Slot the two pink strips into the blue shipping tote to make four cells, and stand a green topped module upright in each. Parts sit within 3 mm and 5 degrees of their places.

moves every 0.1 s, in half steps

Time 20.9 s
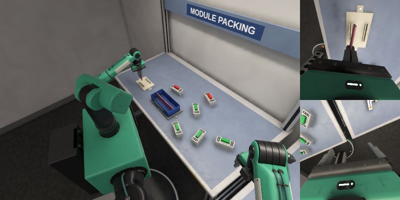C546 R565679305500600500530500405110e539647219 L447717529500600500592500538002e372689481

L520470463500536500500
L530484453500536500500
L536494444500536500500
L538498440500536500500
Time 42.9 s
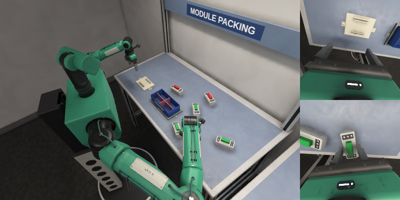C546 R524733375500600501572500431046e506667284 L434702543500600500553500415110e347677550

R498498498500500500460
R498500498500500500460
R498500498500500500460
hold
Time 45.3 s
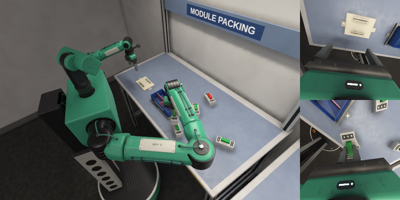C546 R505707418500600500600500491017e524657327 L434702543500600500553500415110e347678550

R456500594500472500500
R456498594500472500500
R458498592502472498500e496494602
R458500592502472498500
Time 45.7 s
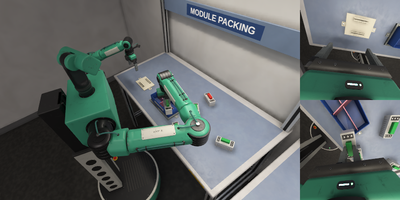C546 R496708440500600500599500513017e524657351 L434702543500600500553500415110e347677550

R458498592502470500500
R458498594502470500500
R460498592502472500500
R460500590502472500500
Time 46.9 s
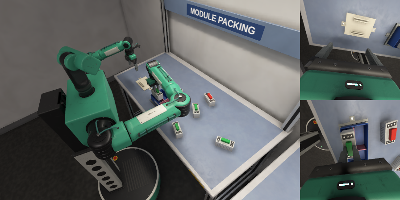C546 R480715478500600500585500553017e512660390 L434702542500600500553500415110e347677550

R500498498
hold
hold
R500496496
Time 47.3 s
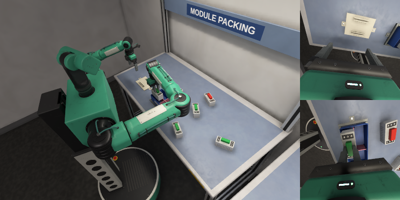C546 R480715478500600500585500553017e512660390 L434702543500600500553500415110e347677550

R500496494
hold
hold
hold
R496504496
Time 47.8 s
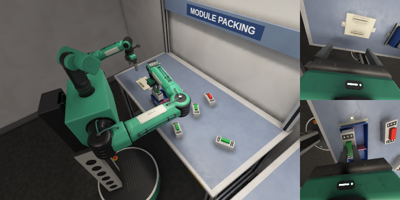C546 R480715478500600500585500553017e512660390 L434702543500600500553500415110e347677550

R494510494
R494512492
R494514492
R496522494
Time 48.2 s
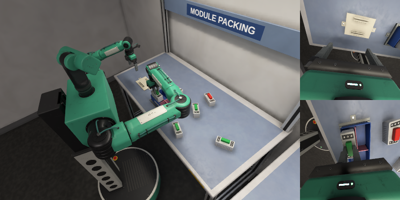C546 R479719477500600500585500553017e513662390 L434702543500600500553500415110e347677550

R498528496
R502530498
R502532500
R500532498
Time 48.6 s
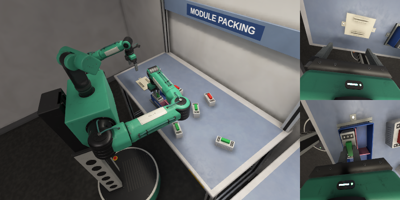C546 R479727477500600500585500553017e512666389 L434702543500600500553500415110e347677550

R500528498e498510500
R500520498
R498514498
hold
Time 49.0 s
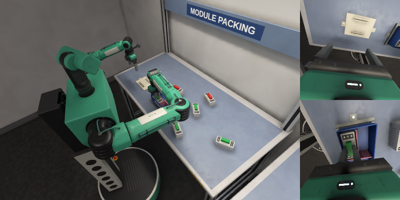C546 R479731477500600500585500553017e512668390 L434702543500600500553500415110e347677550

hold
hold
R500498496
hold
R498504496
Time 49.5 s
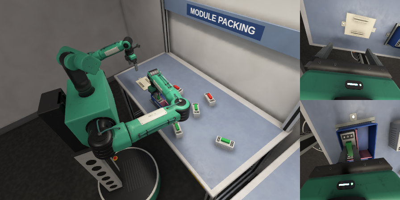C546 R480732477500600500585500553017e512669389 L434702543500600500553500415110e347677550

R498508496
hold
R500502498500500500514
R500502498500500500506
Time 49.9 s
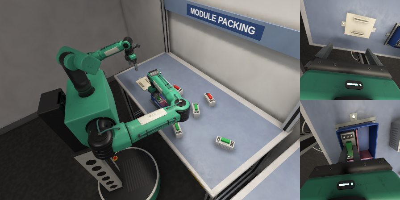C546 R479733477500600500585500553028e512669389 L434702543500600500553500415110e347677550

hold
hold
R498496496
R498482496
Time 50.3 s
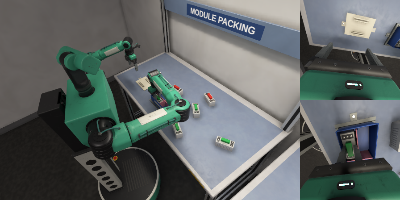C546 R479732476500600500585500553023e512669389 L434702543500600500553500415110e347677550

R500466494
R505446480500506500500
R512436461500510500500
R527452433500512500500
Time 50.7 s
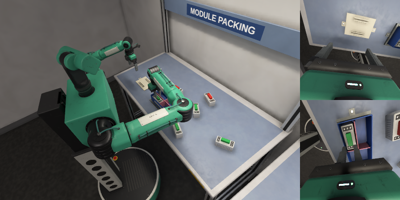C546 R482721471500600500587500549023e515664385 L434702543500600500553500415110e347677550

R538478408500514500523e536488414
R544496398500514500500e534494405
R544504394498514500500e530500397
R540508396498514500500e524502395
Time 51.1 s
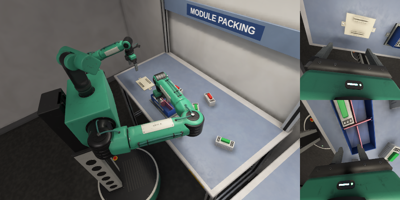C546 R491720448500600500592500538046e522663364 L434702542500600500553500415110e347677550

R540508398500514500500e516502397
R540506400500514500500
R540506398498512500500
R540508400498512500500
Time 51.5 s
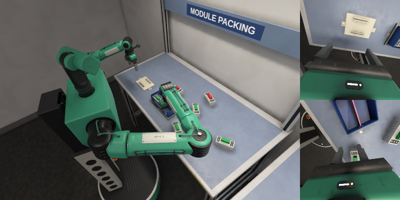C546 R501722427500600500596500529046e525663339 L434702543500600500553500415110e347677550

R540508404500514500500
R535506416500512500500
R527504431498508500500e487496432
R518502451498506500500e490494454
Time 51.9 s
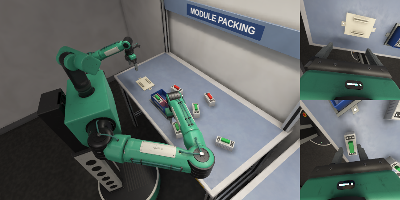C546 R508724410500600500598500521046e522664319 L434701542500600500553500415110e347677550

R511500470500504500500e493496470
R505500484
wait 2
R498498498
hold
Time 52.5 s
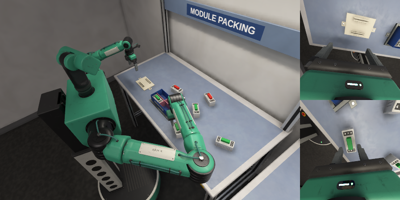C546 R509724407500600500598500520046e521663315 L434702543500600500553500415110e347677550

hold
R498498498
R498498500
hold
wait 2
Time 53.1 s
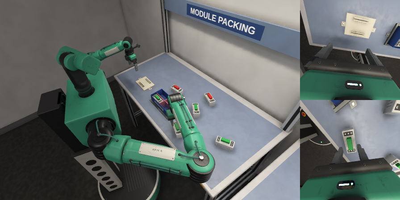C546 R509724407500600500598500520046e521663315 L434702543500600500553500415110e347677550

R498510498
R498522498
R498532498
R498536498
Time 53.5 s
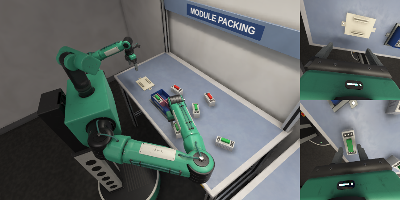C546 R509728408500600500598500520046e521666315 L434702543500600500553500415110e347677550

R498530498
R498520498
R498510498
hold
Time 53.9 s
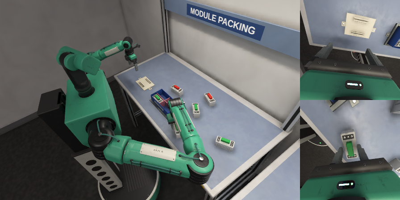C546 R509733408500600500598500520046e521668316 L434702543500600500553500415110e347677550

hold
R500498498500502500460
R500500498500502500460
R498500498500500500462
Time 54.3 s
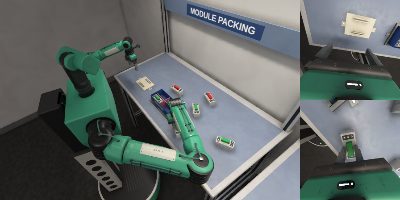C546 R509733408500600500598500519018e521668316 L434702543500600500553500415110e347677550

hold
hold
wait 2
R500498498
R500494498
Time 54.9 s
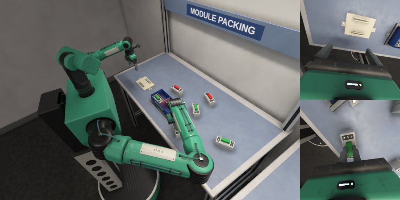C546 R509733408500600500598500520017e521668316 L434702543500600500553500415110e347677550

R500484498
R498470498500498500500
R500448496500494500500
R500428498500492500500e504458500
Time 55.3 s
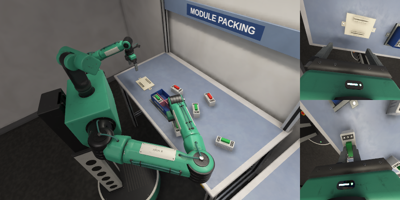C546 R509725408500600500597500522017e521665316 L434702543500600500553500415110e347677550

R496416504500488500500
R491414514500486500500
R484432543500484500500
R477454569500482500500
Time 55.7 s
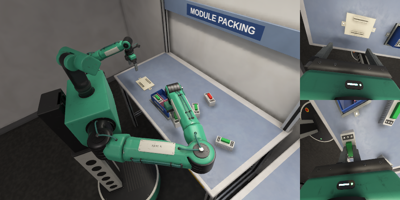C546 R506709415500600500594500533017e523656321 L434702542500600500553500415110e347677550

R474478587500484500500
R472494591500486500500e510494598
R470500593502486500500e504496600
R470500591502486498500e498500600
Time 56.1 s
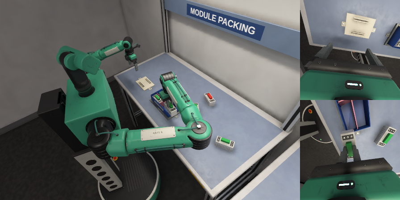C546 R500708436499600500590501544017e525654343 L434702543500600500553500415110e347677550

R470504587502486498500e492502598
R471508579502488500500e489504585
R479516561502490500500
R486526541502492500500
